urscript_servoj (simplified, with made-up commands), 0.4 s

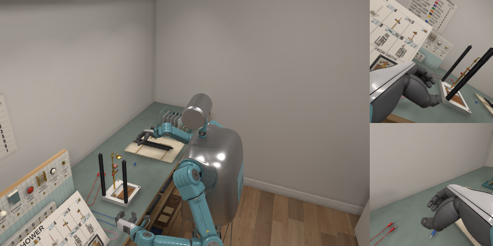R joints 38 36 -28 130 14 -87 106, 556 -190 194, 52 54 -66, 70 -72 -3, 30, tips 16 24 124, 21 69 126, 4 69 125. L joints -28 14 37 126 101 -53 11, 348 303 111, 36 -89 -26, -93 -38 0, 31, tips 15 -23 125, 21 -70 125, 4 -70 125. Torso joints 255. Base. Camera -190 1142 1125, 28 -85 -46, -94 -34 6
right: servoj([0.6681, 0.6361, -0.4949, 2.2658, 0.2382, -1.5115, 1.8540])
right: rq_move(175)
right: set_thumb([0.016, 0.024, 0.124])
right: set_index([0.021, 0.069, 0.126])
right: set_middle([0.004, 0.069, 0.125])
left: servoj([-0.4947, 0.2508, 0.6531, 2.1920, 1.7578, -0.9290, 0.1868])
left: rq_move(172)
left: set_thumb([0.015, -0.023, 0.125])
left: set_index([0.021, -0.070, 0.125])
left: set_middle([0.004, -0.070, 0.125])
set_torso([0.255])
set_base([0.000, 0.000, 0.0000])

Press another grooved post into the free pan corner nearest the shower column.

right: servoj([0.7457, 0.6385, -0.5029, 2.1806, 0.2489, -1.7796, 1.8340])
right: rq_move(173)
right: set_index([0.021, 0.070, 0.126])
right: set_middle([0.004, 0.070, 0.125])
left: set_thumb([0.016, -0.023, 0.125])
left: set_middle([0.004, -0.069, 0.125])
set_base([0.000, 0.000, -0.0001])
